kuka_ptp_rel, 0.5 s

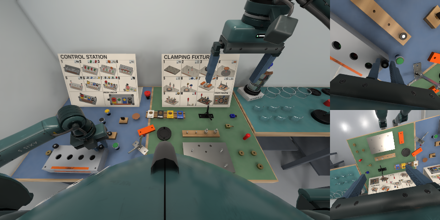R joints 96 44 -64 113 -73 115 -106, 377 -177 1241, 0 0 -100, 0 100 0, 110. L joints 20 62 -41 127 -121 91 75, 320 275 931, 0 0 -100, 41 -91 0, 27. Torso joints 507. Base. Head 0 50. Camera 106 0 1430, 64 0 -77, 0 -100 0

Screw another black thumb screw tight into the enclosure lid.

L: PTP_REL {A1 -5.88, A2 -4.17, A3 7.98, A4 -0.17, A5 -2.41, A6 4.52, A7 58.52}
